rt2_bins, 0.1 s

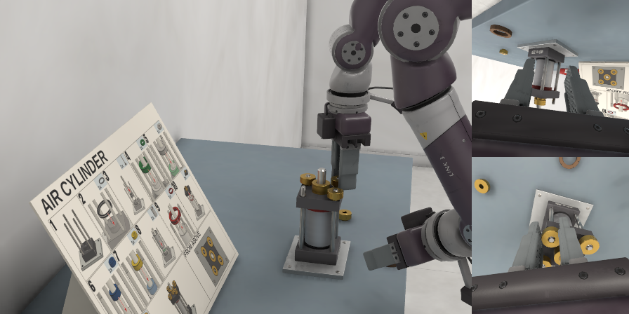R 453 -43 140, -1 -1 -100, -56 83 0, 25. L 350 90 80, 66 -48 -58, 59 81 0, 42. Base. Camera 173 1162 633, 34 -87 -35, -93 -37 1

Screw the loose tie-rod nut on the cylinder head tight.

0 127 130 128 128 128 83 254 128 128 128 128 128 128 141 128 128 128
